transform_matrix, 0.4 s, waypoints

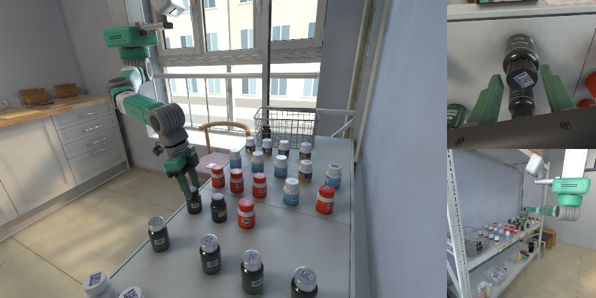R 566 -416 79, 20 4 -98, -17 98 0, 47. Base. Camera 925 -872 457, -43 81 -40, 89 45 -6
matrix: -0.963 -0.173 0.205 0.566 -0.169 0.985 0.037 -0.416 -0.208 0.001 -0.978 0.079; gripper: 0.047
base: 0.000 0.000 0.000

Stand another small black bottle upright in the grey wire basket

matrix: -0.963 -0.173 0.205 0.566 -0.169 0.985 0.037 -0.416 -0.208 0.001 -0.978 0.083; gripper: 0.024
